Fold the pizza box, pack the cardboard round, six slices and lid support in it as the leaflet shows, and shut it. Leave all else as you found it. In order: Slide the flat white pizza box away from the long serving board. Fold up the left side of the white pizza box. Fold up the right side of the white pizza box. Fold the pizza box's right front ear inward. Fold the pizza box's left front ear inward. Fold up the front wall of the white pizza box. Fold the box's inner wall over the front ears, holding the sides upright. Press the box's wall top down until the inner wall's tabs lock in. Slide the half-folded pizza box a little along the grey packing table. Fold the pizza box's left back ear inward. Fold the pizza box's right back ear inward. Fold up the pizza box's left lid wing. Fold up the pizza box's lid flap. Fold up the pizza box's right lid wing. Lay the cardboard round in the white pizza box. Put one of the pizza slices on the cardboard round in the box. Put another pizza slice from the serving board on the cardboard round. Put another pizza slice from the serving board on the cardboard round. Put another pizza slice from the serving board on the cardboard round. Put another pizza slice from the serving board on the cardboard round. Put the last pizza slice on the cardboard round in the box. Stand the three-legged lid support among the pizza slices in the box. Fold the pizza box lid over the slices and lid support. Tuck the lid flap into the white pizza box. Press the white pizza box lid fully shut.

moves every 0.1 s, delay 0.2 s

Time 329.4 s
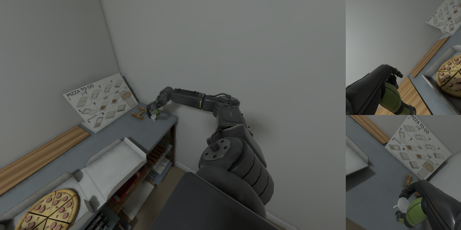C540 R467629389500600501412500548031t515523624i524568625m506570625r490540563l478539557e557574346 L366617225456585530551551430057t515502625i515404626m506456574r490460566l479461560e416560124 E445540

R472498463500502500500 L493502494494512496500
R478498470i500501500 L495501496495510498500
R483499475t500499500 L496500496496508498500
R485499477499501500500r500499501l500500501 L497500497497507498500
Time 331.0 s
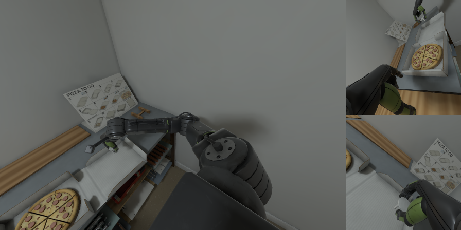C540 R423630330500600500417500556030t515525624i524570625m506570625r491540563l479539557e516595340 L355622216489598517499517401057t515502625i515404626m506456574r490460566l479461560e408559132 E445540

R470498458500502501500e456504479 L493502495492513497500
R470500458r500500501 L492502496492513497500
R470500458500502500500t500501500m500499500 L493502496492514497500
R470500456500502500500t500502500i500499500r500501500 L494502496493513497500
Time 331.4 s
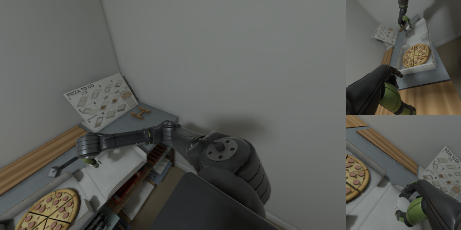C540 R410630311500600500419500558032t515524624i524570625m506571625r490540564l478539557e497598330 L352623214496600507479506402057t515502625i515404626m506456574r490460566l479461560e402559141 E445540

R469499457500502501500r500501499l501500499 L496500498496508498500
R469499458t500501500r500501498
R470498458500502500500t500499500e464491464 L502498500499500500500
R470498458i500501500e464484465
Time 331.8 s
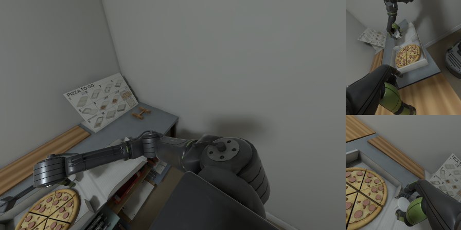C540 R396630291500600500421500561029t515525624i524569625m506570625r490541563l479539557e481599315 L350624212500600501466501406057t515502625i515404626m506456574r490460566l479461560e398560148 E445540

R470499457500502501500r500500501e465475467
R472499459500502501500t500499500m500501500l500500501e467470467
R483498475e479479477
R495499491r500500501e492492491
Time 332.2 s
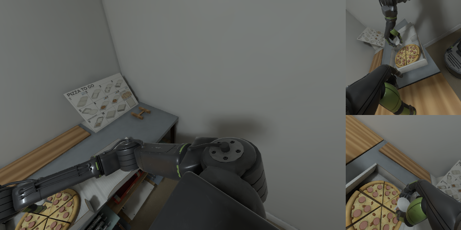C540 R382630273501600500423500563031t515524624i524570625m506570625r490541563l479539557e465589300 L350624213500600500467500406057t515502625i515404626m506456574r490460566l479461560e398560149 E445540

Rl500500501
Rt500501500i500499500m500499500
Rt500502500r500500499l500500499
hold
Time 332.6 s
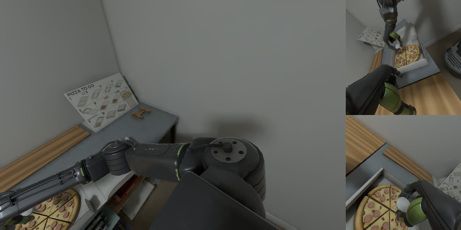C540 R380630270500600500423500564031t515524624i524570625m506570625r490541564l478539558e464587298 L350624213500600500467500406057t515502625i515404626m506456574r490460566l479461560e398560148 E445540

R502499501t500501500 L501499499
Rt500499500 L502498499
R503499502
Ri500501500
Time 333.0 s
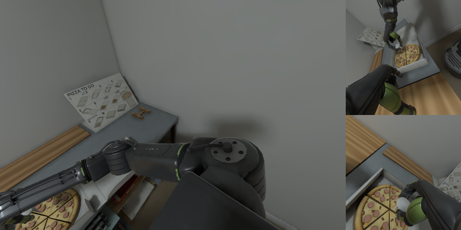C540 R381630271500600500423500563029t515525624i524569625m506570625r490541563l478539557e464587299 L350624212500600500467500406057t515502625i515404626m506456574r490460566l479461560e399560149 E445540

Rt500499500r500500501l501500501
Rm500501500
E506501
E524505
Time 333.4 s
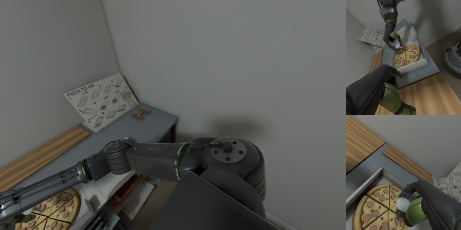C540 R381630271500600500423500564031t515524624i524570625m506570625r490541564l479539557e464587299 L350624212500600500467500406057t515502625i515404626m506456574r490460566l479461560e398560148 E445540

E553510
E586516
Rr500500501 E615520
E636524
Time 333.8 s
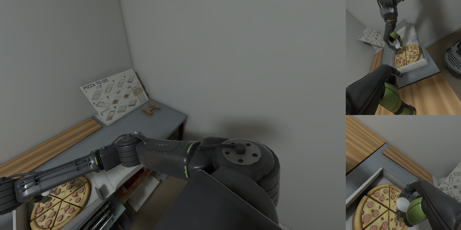C543 R396629301500600500441500581032t515524624i524570625m506571625r490541564l479539558e484586307 L352623252500600500444500417057t515502625i515404626m506456574r490460566l479461560e383559178 E460543

E647526
E646526
R501499499 E634524
E612520
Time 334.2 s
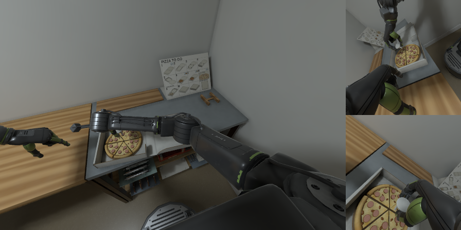C549 R461626351500600500500500600032t515524624i524570625m506571625r490541565l479539558e536583305 L396620337500600500406500466057t515502625i515404626m506456574r490460566l479461560e377556259 E496549

E582515
E547509
hold
hold
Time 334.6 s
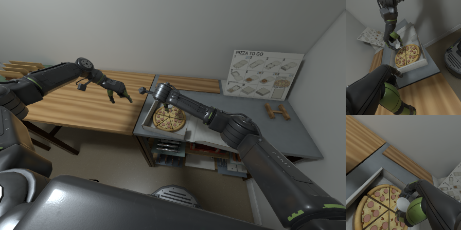C553 R504625359500600500533500595032t515524624i524570625m506571625r490541565l479539558e559582291 L438619367500600500400500499057t515502625i515404626m506456574r490460566l479461560e395555300 E515552

hold
hold
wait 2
R501507499506500504500t500501500i500499500m500499500e507504498
R501515499511500508500t500502500r500500499e517509495
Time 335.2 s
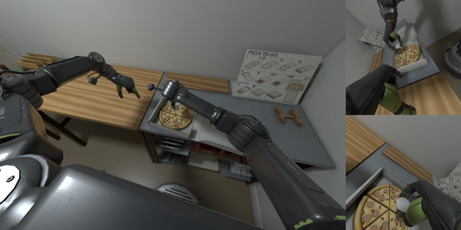C553 R507625359500600500535500594032t515524624i524570625m506571625r490541565l479539558e561581289 L442619369500600500400500501057t515502625i515404626m506456574r490460566l479461560e397554303 E517553

R502520498511500509500r500500498l500500499e519509494
R502520498510500509500e516508494
R501519498507500506500t500499500e508509494
R500518498504500503500e501509495
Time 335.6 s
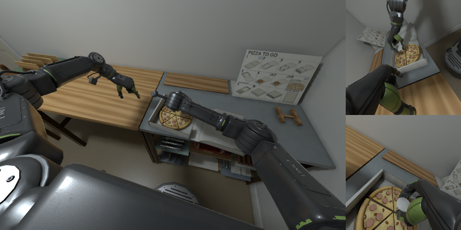C553 R507635360487598517536489593029t515525624i524570625m506570625r490541563l479539557e569585287 L442619369500600500400500501057t515502625i515404626m506456574r490460566l479461560e397555303 E517553

R501515499i500501500
R501511499t500499500r500500501l500500501
R501508499
R501505499m500501500
